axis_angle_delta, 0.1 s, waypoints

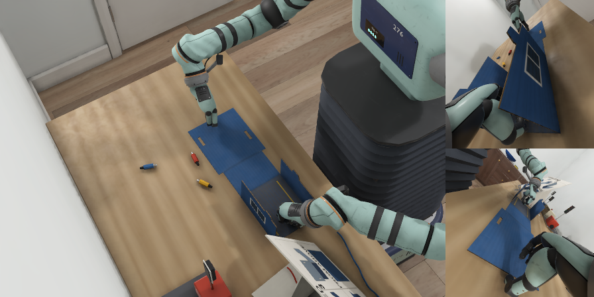R 445 -221 771, 2 11 -99, 21 97 11, 17, tips 13 15 101, 16 52 87, 5 36 60. L 420 140 759, 0 -1 -100, -62 79 -1, 0, tips 13 -35 89, 16 -42 91, 5 -38 52. Base. Camera 789 635 2042, -22 -50 -84, -88 48 -6

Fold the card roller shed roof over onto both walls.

right position: 0.1 0.2 -0.7; rotation: -0.90 0.36 0.26 0.2; gripper: 2.6; thumb: 0.0 -0.6 -1.0; index: -0.2 1.3 0.4; middle: 0.0 0.0 0.1
left position: 0.0 0.1 -0.7; rotation: 0.83 0.56 -0.06 0.7; thumb: 0.6 -2.0 -1.6; index: 0.5 1.9 -1.7; middle: 0.0 0.0 0.1
base: -0.1 0.1 0.0
